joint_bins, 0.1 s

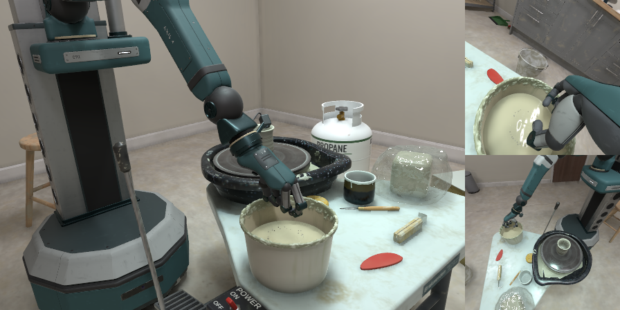R joints -11 80 63 -1 18, 748 154 49, 0 19 -98, 100 -6 -1, 19, tips 17 23 107, 17 70 108, 6 45 63. Torso joints 480. Camera 1176 -269 389, -76 55 -34, 60 80 -6

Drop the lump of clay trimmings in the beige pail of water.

128 116 141 127 128 100 127 124 134 128 131 134 128 127 130 128
